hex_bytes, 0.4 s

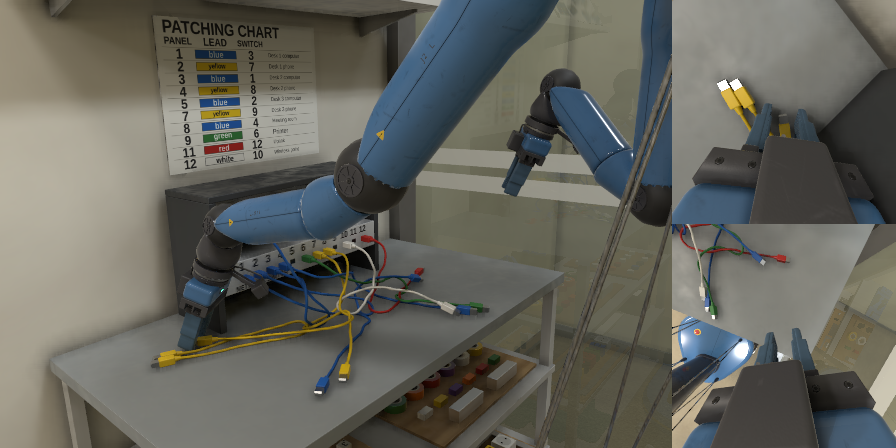R 372 217 1160, -33 92 21, 15 -17 97, 24. L -273 420 897, -37 93 7, 17 -1 98, 35. Base. Camera 437, -1 24 97, 100 4 0

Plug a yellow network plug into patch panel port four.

800800800800800800BF77CE7CA7E88718226DAA18800800800
